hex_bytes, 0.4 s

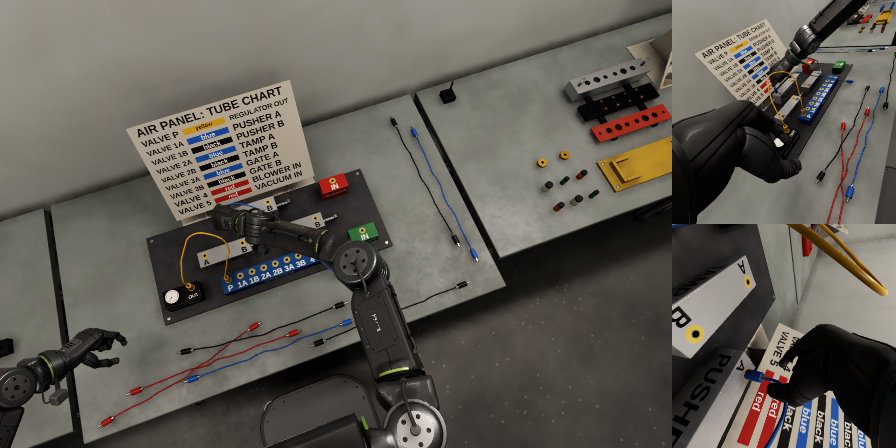R -302 1098 435, -12 73 67, -99 -1 -17, 14, tips 13 21 104, 13 58 105, 5 37 62, -8 34 55, -18 33 49. L -473 959 65, 41 91 -11, -26 0 -96, 14, tips 13 -21 104, 13 -58 105, 6 -37 63, -8 -34 55, -18 -33 50. Base. Camera 1220, -1 94 35, 100 1 0

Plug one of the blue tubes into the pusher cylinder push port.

7F056245E912A8F979D3B800800800800800800800800800800800800800800800A394D9A588327FF882D37800800800800800800800800800800800800800800800800800800
